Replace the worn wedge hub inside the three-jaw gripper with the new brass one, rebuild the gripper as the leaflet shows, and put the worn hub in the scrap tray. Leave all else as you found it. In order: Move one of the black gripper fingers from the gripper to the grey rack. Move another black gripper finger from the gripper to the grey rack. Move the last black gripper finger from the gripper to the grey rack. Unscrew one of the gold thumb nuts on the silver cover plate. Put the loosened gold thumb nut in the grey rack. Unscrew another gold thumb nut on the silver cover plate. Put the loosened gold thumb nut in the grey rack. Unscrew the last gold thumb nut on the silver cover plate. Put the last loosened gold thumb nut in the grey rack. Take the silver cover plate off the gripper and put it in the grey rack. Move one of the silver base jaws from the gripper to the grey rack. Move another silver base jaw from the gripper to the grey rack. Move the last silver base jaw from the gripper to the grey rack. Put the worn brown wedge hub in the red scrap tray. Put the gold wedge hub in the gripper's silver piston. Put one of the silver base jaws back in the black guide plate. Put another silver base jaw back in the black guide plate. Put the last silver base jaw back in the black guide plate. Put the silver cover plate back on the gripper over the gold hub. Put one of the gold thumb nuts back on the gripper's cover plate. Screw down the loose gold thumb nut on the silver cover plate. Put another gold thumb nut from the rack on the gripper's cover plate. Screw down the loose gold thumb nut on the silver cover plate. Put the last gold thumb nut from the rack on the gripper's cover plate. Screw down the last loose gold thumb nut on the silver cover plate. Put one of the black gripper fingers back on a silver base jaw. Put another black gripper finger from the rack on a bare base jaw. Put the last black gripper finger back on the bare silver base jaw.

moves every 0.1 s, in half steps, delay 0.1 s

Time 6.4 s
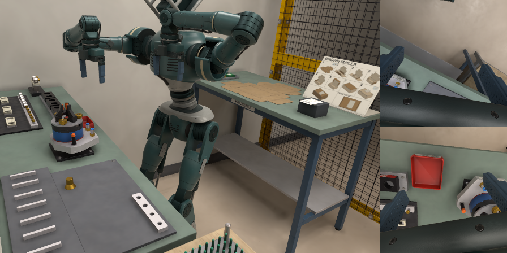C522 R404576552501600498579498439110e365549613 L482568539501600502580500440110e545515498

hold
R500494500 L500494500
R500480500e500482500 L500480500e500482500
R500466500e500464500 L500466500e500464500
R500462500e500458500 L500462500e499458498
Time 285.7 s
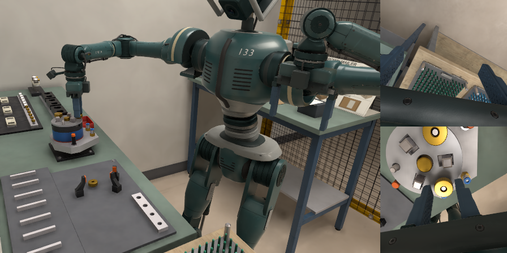C522 R405596509501600502484498599033e433547576 L566560414501600502578500437110e635530402

R517472465500478500500
R527494440500470500500
R535514421500464500500
R542530411500460500500
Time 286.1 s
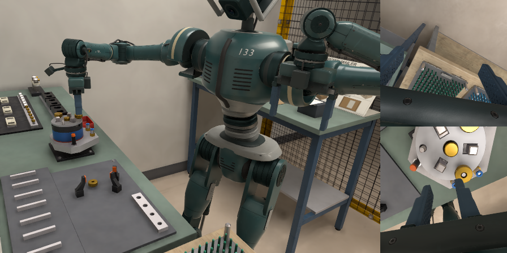C522 R409593499500600502466498594033e430552570 L566560414501600502578500437110e635530402

R541536409500458500500
R541536409500456500500
R542536411500456500500e490530418
R543538410500454500500e491516422
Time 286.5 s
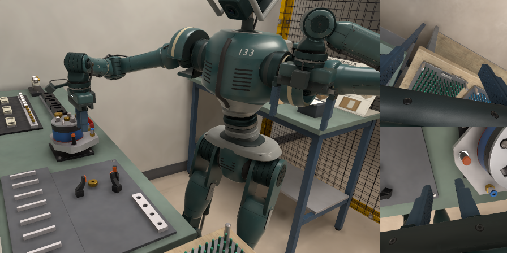C522 R418600479500600502438498578033e426564552 L566560414501600502578500437110e635530402

R542538408498454501500
R542538411498456501500
R541540414500458500500
R538544417500462500500
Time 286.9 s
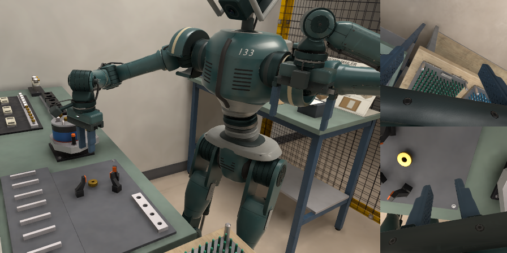C522 R426609459499600502415498552033e426569533 L566560414501600502578500437110e635530402

R536548423497466499500
R529550444497472499500
R518546469498480501500
R507530488500490500500
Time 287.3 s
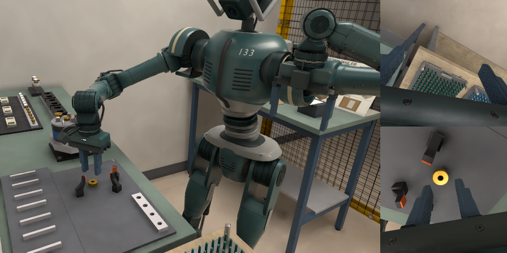C522 R433619445499600502405498530033e430574518 L566560414501600502578500437110e635530402

hold
hold
R499500503498500501500
hold
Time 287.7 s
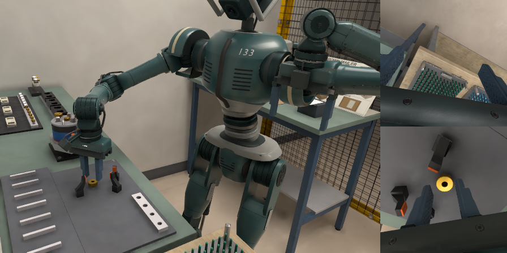C522 R434622444499600502404498527033e431575517 L566560414501600502578500437110e635530402

R500500500
hold
hold
R498512501500500500505
R498524501
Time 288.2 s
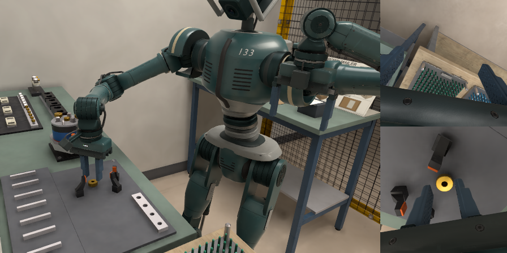C522 R433622444498600501404498527034e430575517 L566560414501600502578500437110e635530402

R501524502
R503518501
hold
R500504500
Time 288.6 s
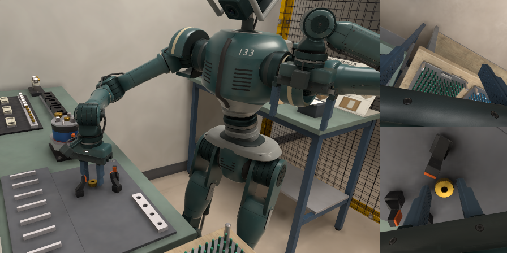C522 R434627444498600501404498527038e431577518 L566560414501600502578500437110e635530402

hold
hold
R500500500500500500462
hold
hold
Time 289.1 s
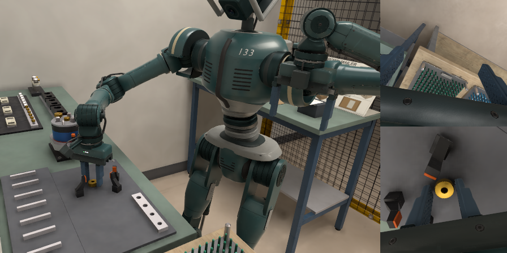C522 R434627444498600501404498527030e431577518 L566560414501600502578500437110e635530402

hold
R500496500
R497478504500492500500
R491458509500480500500
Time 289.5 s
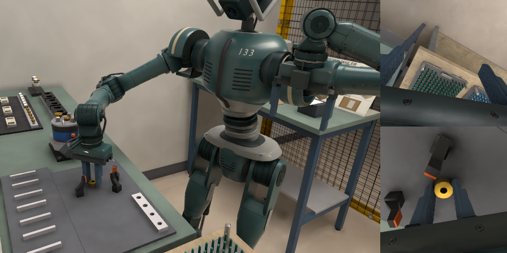C522 R434626444498600501404498527026e431577518 L566560414501600502578500437110e635530402

R481446525500460500500
R469440542500440500500
R461444552502424499500
R455450555502416499500
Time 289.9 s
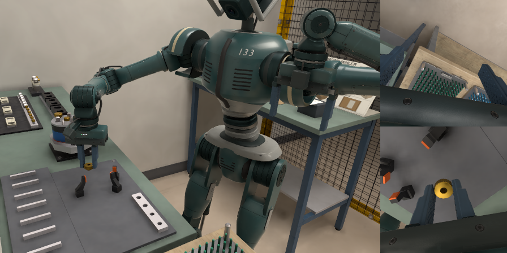C522 R428614451498600500400498491026e427571523 L566560414501600502578500437110e635530402

R454456556500408500500
R454458556500402500500
R455460555502400499500
R456462557502398499500
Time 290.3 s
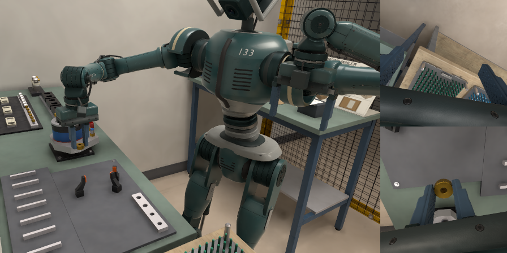C522 R417604462498600499431498428026e423562535 L566560414501600502578500437110e635530402

R456460557500398500500
R454458557500398500500
R453458558500400500500
R454460560502404499500
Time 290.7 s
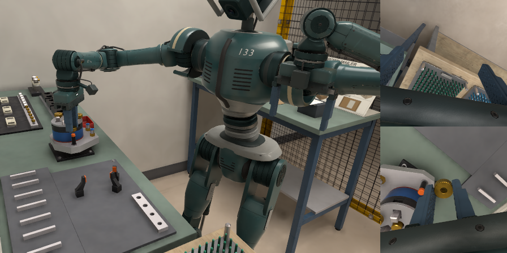C522 R408595473499600498501498400026e423555546 L566560414501600502578500437110e635530402

R454464560503410501500
R457474558501418502500
R462492550500432500500
R469510537500446500500
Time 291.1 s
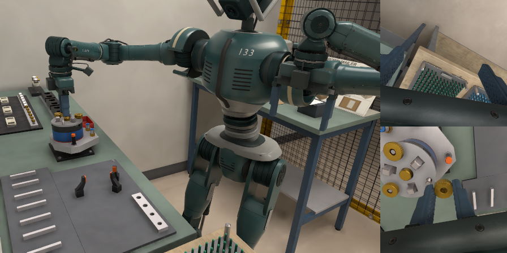C522 R399589485500600498561498421026e424550556 L566560414501600502578500437110e635530402

R484522521500468500500
R493524508
R498514501
R500504500
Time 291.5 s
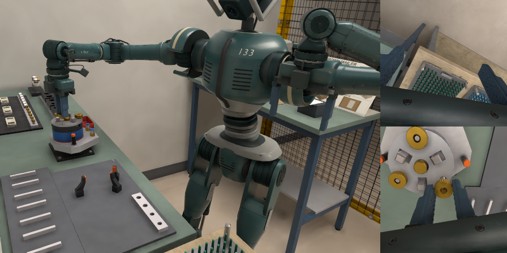C522 R396593489501600498576498434026e425550560 L566560414501600502578500437110e635530402

hold
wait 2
R500502500
R500506500
R499508503
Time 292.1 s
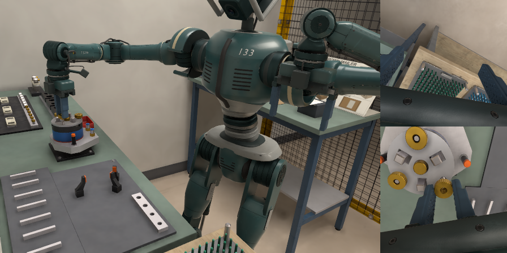C522 R396594489501600498575498434026e425550560 L566560414501600502578500437110e635530402

R499510503
R500512500
R500512500
R500510500
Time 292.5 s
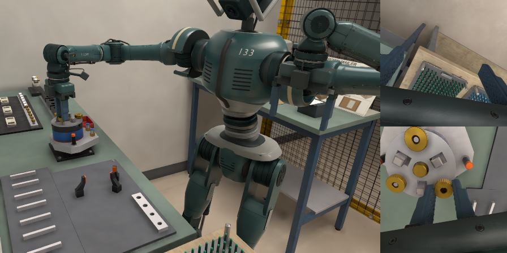C522 R396596490501600498575498434026e426551560 L566560414501600502578500437110e635530402

R500510500500502500500
R500506500500514500500
R499504498500534500500
R499504498500568500500
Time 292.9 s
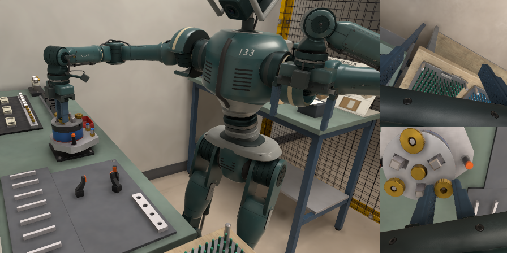C522 R396597490501600498570498428026e426551560 L566560414501600502578500437110e635530402

R499504498500596500500
R499504498500608500500
R497504499500612500500
R497504499500612500500
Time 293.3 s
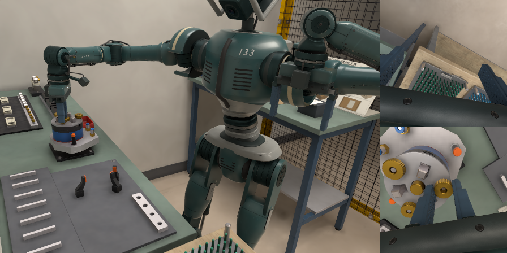C522 R395597490499600498506498400026e426552560 L566560414501600502578500437110e635530402

R498504501500612500500
R498504501500612500500
R498504501500612500500
R498504501500612500500
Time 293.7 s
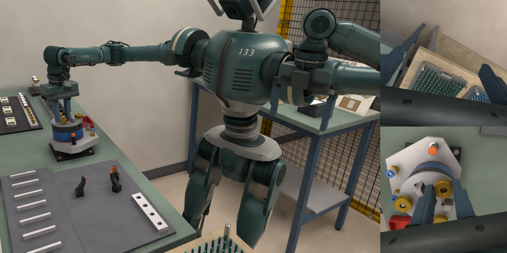C522 R394597491498600499429498429026e426552560 L566560414501600502578500437110e635530402

R500504500500612500500
R500504500500612500500e499498498
R500504500499612498500
R501506502499614498500
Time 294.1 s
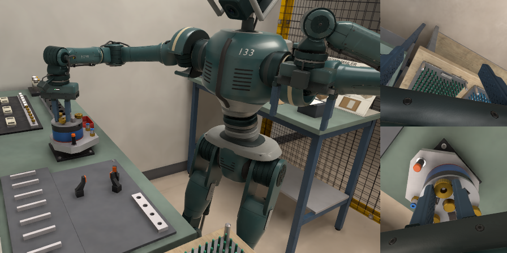C522 R394597493498600501400498505026e426553560 L566559414501600502578500437110e635530402

R501506502500614500500
R500506500500612500500
R500506500499610498500
R500504500499612498500
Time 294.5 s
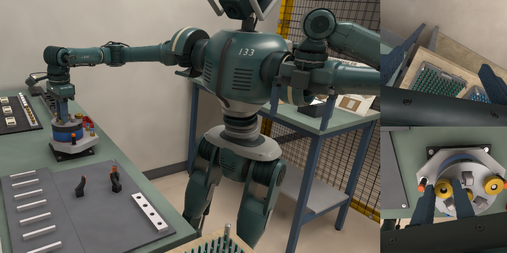C522 R396597493499600501438498578026e426553560 L566560414501600502578500437110e635530402

R500504500499614498500
R500504500499612498500
R500504500500612500500
R500504500500612500500e500498500
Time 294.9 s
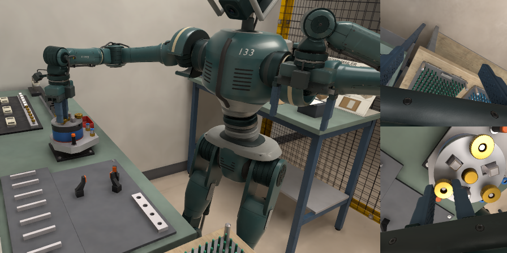C522 R397597493501600501518498598026e426554560 L566560414501600502578500437110e635530402

R500504500500612500500
R502504499500612500500
R500504500500612500500
R499504498500610500500
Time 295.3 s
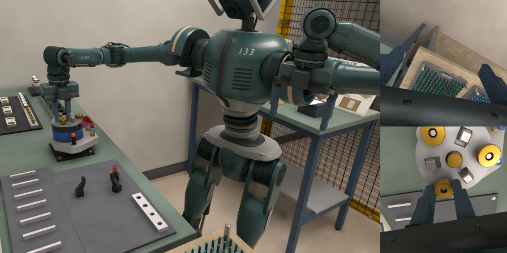C522 R398597491502600500586498552026e426554560 L566560414501600502578500437110e635530402

R499504498500604500500
R499504498498566501500
hold
R499504498500504500500
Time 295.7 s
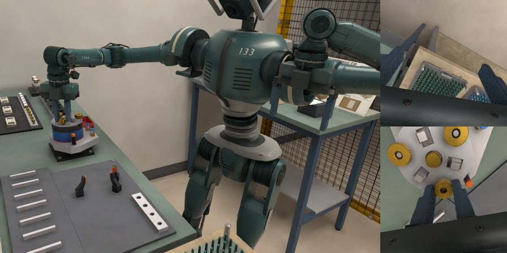C522 R397598490501600499600498494026e426555560 L566560414501600502578500437110e635530402

hold
hold
R500500500
hold
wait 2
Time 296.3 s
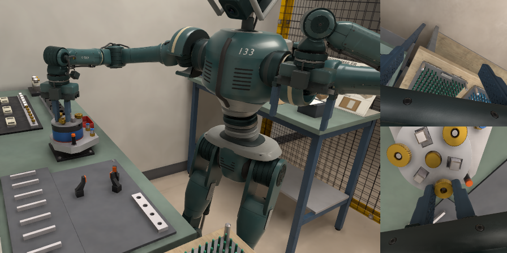C522 R397598490502600499600498494026e426554560 L566560414501600502578500437110e635530402

R499502498500484500515
R497502499500464500506
R497502499500434500500
R500502500500406500500
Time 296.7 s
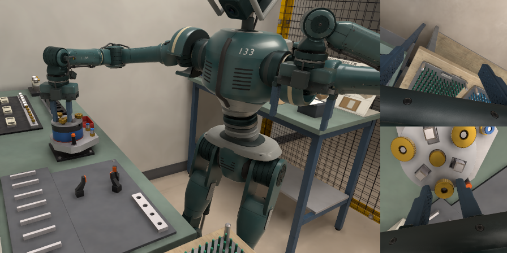C522 R397598490502600500599498513032e426555559 L566560414501600502578500437110e635530402

R502500499500394500500
R500500500500392500500
R500500500500392500500
R500500500500392500500
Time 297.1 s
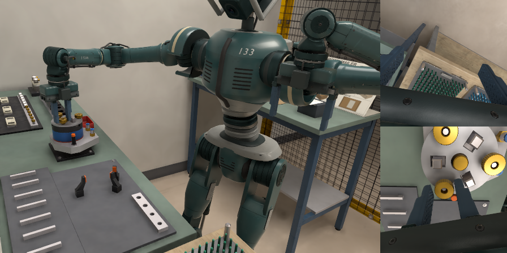C522 R397598491502600501567498574032e426554559 L566560414501600502578500437110e635530402

R500500500500392500500
R500502500500392500500
R500500500500392500500
R500500500500392500500
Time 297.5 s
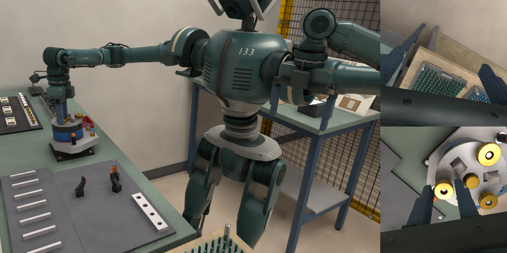C522 R397598493500600502481498598032e426554559 L566560414501600502578500437110e635530402

R501500502500392500500
R501500502500392500500
R500500500499392498500
R500500500499392498500
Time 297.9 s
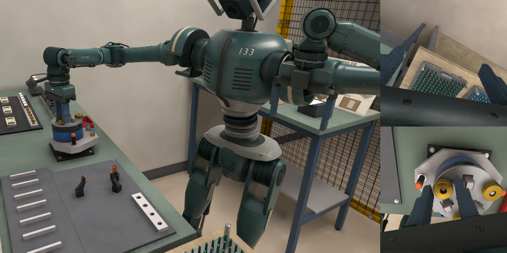C522 R395598493499600502421498561032e426554560 L566560414501600502578500437110e635530402

R500500500500390500500
R500500500500392500500
R500500500500392500500
R500500500500392500500
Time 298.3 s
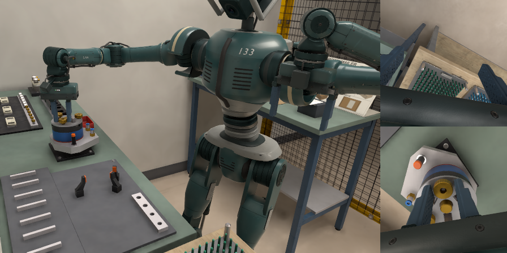C522 R394598492498600501404499473032e426553560 L566560414501600502578500437110e635530402

R500498500500392500500
R500498500500392500500
R500500500500392500500e498488501
R499500498500392500500
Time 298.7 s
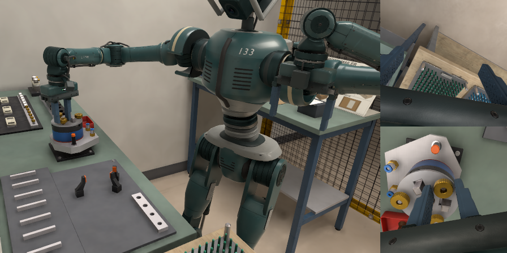C522 R394598491498600499454499411032e426553560 L566560414501600502578500437110e635530402

R499500498500392500500
R500500500500392500500
R500500500500392500500
R498500501500398500500
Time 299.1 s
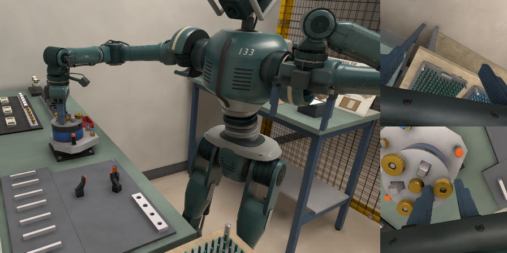C522 R395598489500600498534498406032e426552560 L566560414501600502578500437110e635530402

R500500500500438500500
R500500500500480500500
hold
R500500500500500500500
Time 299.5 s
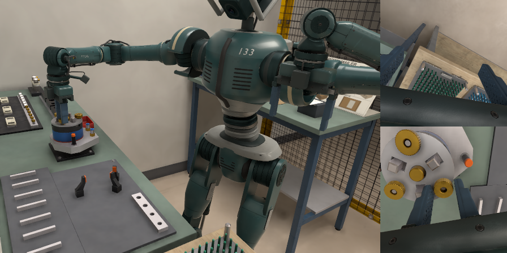C522 R395598489500600498567498426032e426551560 L566560414501600502578500437110e635530402

hold
R500500500500502500468
R501500502500516500500
R503500501500534500500
R503500501502566499500
R503500501502594499500
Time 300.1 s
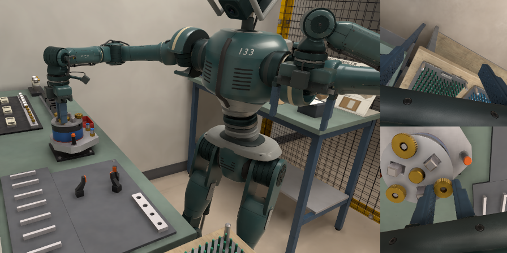C522 R395598489500600498557498418026e426551560 L566560414501600502578500437110e635530402

R504500500500606500500
R504500500500610500500
R504500500500610500500
R504500500500610500500
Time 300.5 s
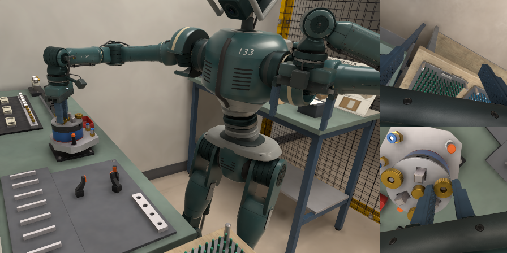C522 R394598490499600499485499401026e426552560 L566560414501600502578500437110e635530402

R504500498499608498500
R504500498499608498500
R504500498500610500500
R504500498500610500500
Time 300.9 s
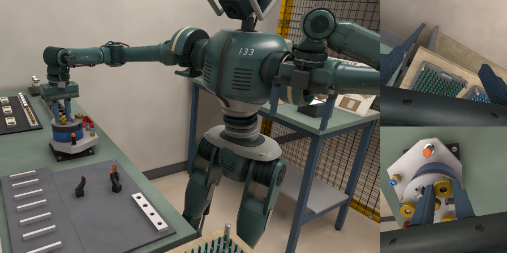C522 R394598492498600500417498444025e426553560 L566560414501600502578500437110e635530402

R504500498500608500500
R503502496500608500500
R503502496498608501500e499498498
R501502497498610501500
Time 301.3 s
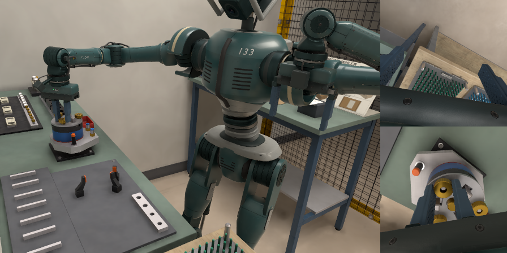C522 R395598493499600502403498523025e426554560 L566560414501600502578500437110e635530402

R501502497500610500500
R501502497500608500500
R501502497500608500500
R501502497500608500500
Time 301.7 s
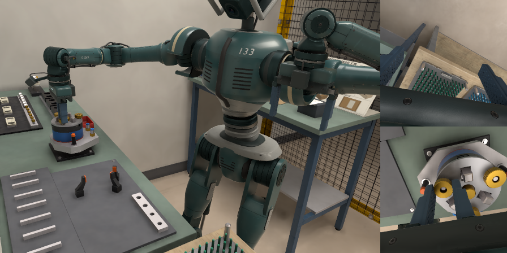C522 R396598493500600502451498587025e426554560 L566560414501600502578500437110e635530402

R501500497500608500500
R500500500500608500500
R500500500500608500500
R500500500500610500500
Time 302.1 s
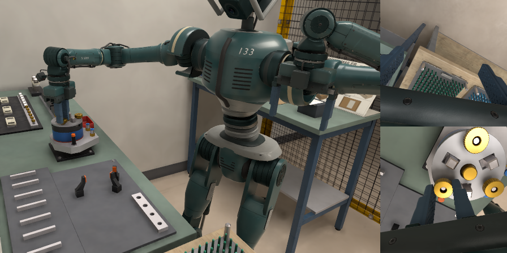C522 R398598492501600501531498595025e426554560 L566560414501600502578500437110e635530402

R500500500500610500500e499498498
R500500500500608500500
R501500502500608500500
R501500502500602500500
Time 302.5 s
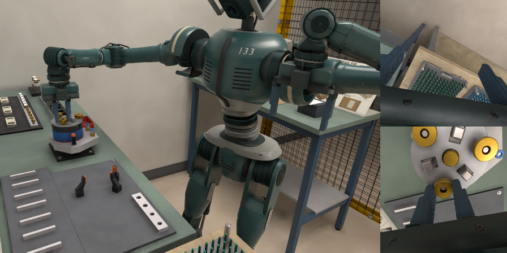C522 R398598491502600500591499541025e426555560 L566560414501600502578500437110e635530402

R503500501500562500500
R503500501500522500500
hold
hold
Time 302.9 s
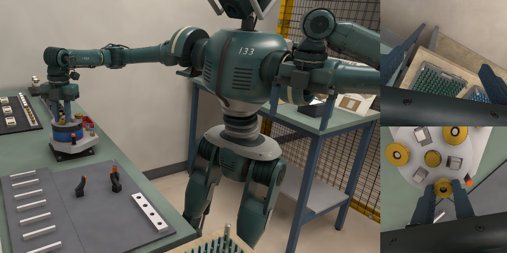C522 R397598490501600499600498494025e426555560 L566560414501600502578500437110e635530402

R501500502500484500514
R500500500500462500507
R500500500500432500500
R500500500500406500500
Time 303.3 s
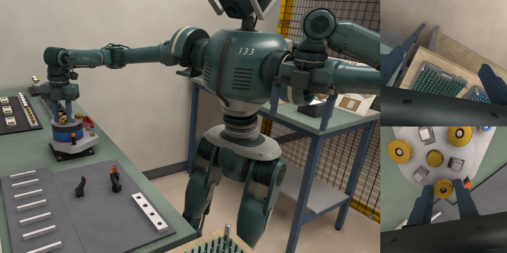C522 R397598490502600499600498507036e426555559 L566560414501600502578500437110e635530402

R500500500500394500500
R500500500500390500500
R500500500500392500500
R500500500500392500500
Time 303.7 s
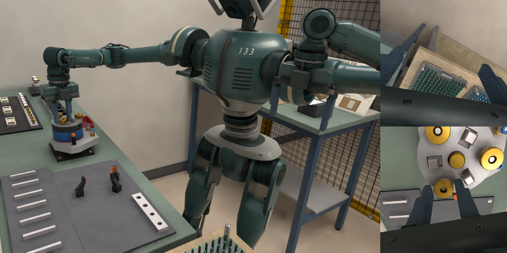C522 R398598491502600501567498574032e426555559 L566560414501600502578500437110e635530402

R499500498500392500500
R499500498498392501500
R500500500498392501500
R501500502501392502500
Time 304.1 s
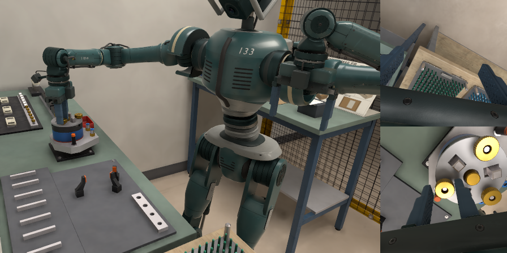C522 R397598492501600501491499600032e426554559 L566560414501600502578500437110e635530402

R500500500500392500500
R500500500500390500500e499490503
R500500500500392500500
R501500502500392500500
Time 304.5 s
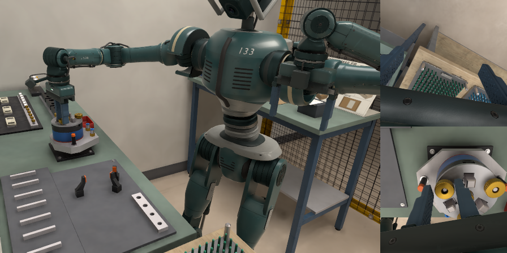C522 R396598493499600502421498561032e426553559 L566560414501600502578500437110e635530402

R500500500500392500500
R500500500500392500500
R500500500500392500500
R500500500500392500500
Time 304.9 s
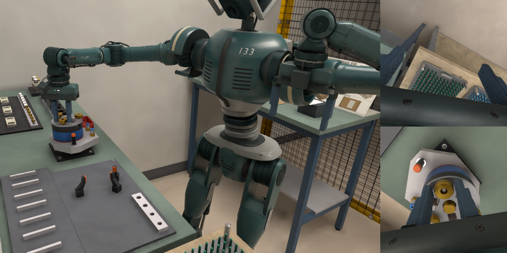C522 R394598492498600501401498484032e426553560 L566560414501600502578500437110e635530402

R500500500500392500500
R500500500500390500500
R500500500500390500500
R500500500500392500500
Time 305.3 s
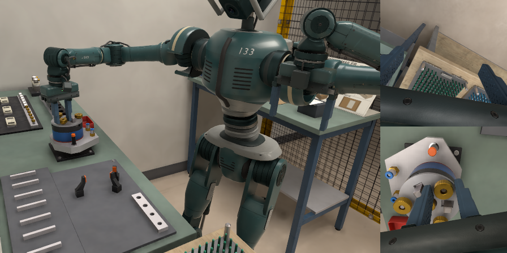C522 R394598491498600499446498416032e426552560 L566560414501600502578500437110e635530402

R498500501500392500500
R498500501500392500500
R500500500502392499500
R500500500502400499500
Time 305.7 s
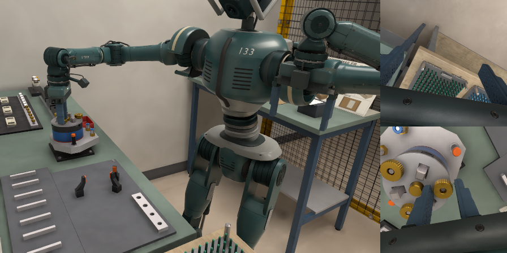C522 R395598490499600498525498403032e426552560 L566560414501600502578500437110e635530402

R500500500500438500500
hold
R500500500500496500500
hold
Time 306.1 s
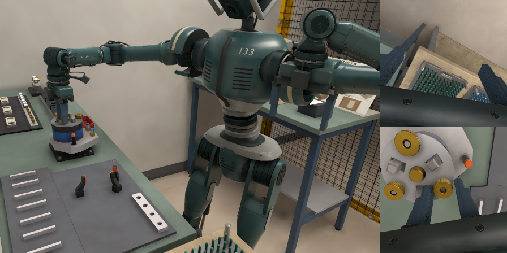C522 R396598489500600498567498426032e426552560 L566560414501600502578500437110e635530402

hold
R500500500500516500468
R500500500500538500500
R500500500500568500500
